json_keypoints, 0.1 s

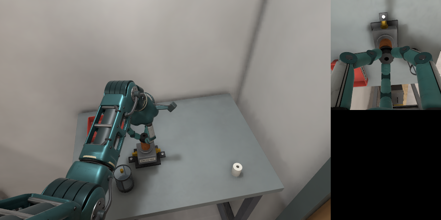R 472 -341 130, 0 0 -100, -59 81 0, 21, tips 0 -17 151, 17 10 152, -17 10 152. Base. Camera 21 -185 716, 63 -33 -71, -47 -88 -1
{"arm": {"points": [472.0, -340.5, 249.9, 483.6, -357.0, 129.8, 459.4, -324.1, 129.9], "thumb": [0.0, -16.9, 151.5], "index": [17.3, 10.0, 152.3], "middle": [-16.8, 9.7, 152.5]}, "base": [0.0, 0.0, 0.000]}

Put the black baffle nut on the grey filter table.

{"arm": {"points": [472.0, -341.0, 250.5, 480.7, -351.0, 130.6, 463.6, -331.2, 130.5], "thumb": [0.0, -0.1, 142.7], "index": [-5.7, -3.0, 138.2], "middle": [6.3, -3.3, 137.4]}}
